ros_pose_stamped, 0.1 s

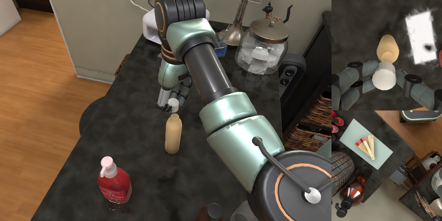R 411 -361 403, 0 0 -100, 0 100 0, 126, tips 0 -75 146, 12 74 147, -12 74 147. L 432 517 205, 0 0 -100, -44 90 0, 18, tips 0 17 144, 12 -18 146, -12 -18 146. Camera 120 731 639, 54 -33 -77, -50 -87 3
right_pose: {position: {x: 0.4109, y: -0.3607, z: 0.4027}, orientation: {x: 0.000, y: -1.000, z: 0.000, w: 0.001}}
right_gripper: {position: 0.1261}
right_thumb: {thumb_x: 0.0000, thumb_y: -0.0749, thumb_z: 0.1456}
right_index: {index_x: 0.0115, index_y: 0.0736, index_z: 0.1467}
right_middle: {middle_x: -0.0115, middle_y: 0.0736, middle_z: 0.1467}
left_pose: {position: {x: 0.4322, y: 0.5173, z: 0.2047}, orientation: {x: -0.225, y: 0.974, z: -0.002, w: 0.000}}
left_gripper: {position: 0.0182}
left_thumb: {thumb_x: 0.0000, thumb_y: 0.0172, thumb_z: 0.1442}
left_index: {index_x: 0.0115, index_y: -0.0179, index_z: 0.1458}
left_middle: {middle_x: -0.0115, middle_y: -0.0182, middle_z: 0.1457}

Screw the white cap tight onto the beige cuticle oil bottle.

right_pose: {position: {x: 0.4103, y: -0.3605, z: 0.4030}, orientation: {x: 0.000, y: -1.000, z: 0.000, w: 0.000}}
left_pose: {position: {x: 0.4239, y: 0.5177, z: 0.1955}, orientation: {x: -0.225, y: 0.974, z: -0.002, w: 0.000}}
left_gripper: {position: 0.0032}
left_thumb: {thumb_x: 0.0000, thumb_y: -0.0076, thumb_z: 0.1315}
left_index: {index_x: 0.0115, index_y: 0.0024, index_z: 0.1375}
left_middle: {middle_x: -0.0115, middle_y: 0.0026, middle_z: 0.1374}
